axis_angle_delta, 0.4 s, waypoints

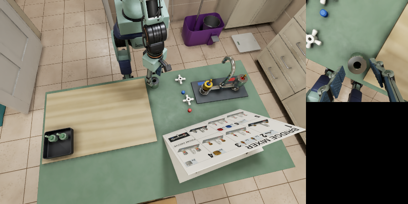R 387 26 958, 0 1 -100, 67 -74 0, 63. Base. Camera 804 -71 1639, -39 8 -92, 20 98 1

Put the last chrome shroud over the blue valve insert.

position: -0.1 -0.1 -3.0; rotation: -0.94 0.31 -0.11 0.4
